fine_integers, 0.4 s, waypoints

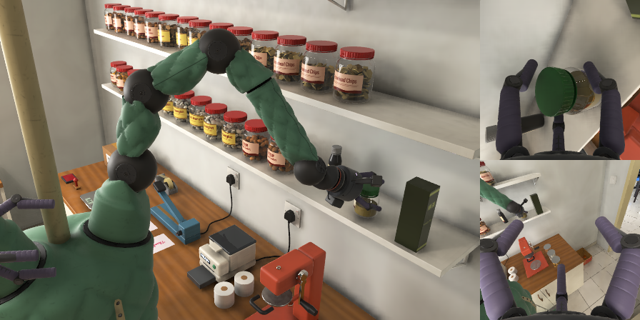R 361 -84 279, 47 88 -7, 83 -42 37, 102. L 356 717 62, 22 84 -50, 78 -45 -43, 72. Camera 887 -170 632, -70 56 -43, 62 78 0
36132,-8416,27903,-14982,-13418,-17598,10192,35578,71657,6248,-20157,-8496,-7688,7216

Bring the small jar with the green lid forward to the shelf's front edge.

36034,-8477,27918,-14968,-13406,-17613,10200,36250,70314,5071,-20183,-8494,-7654,6234
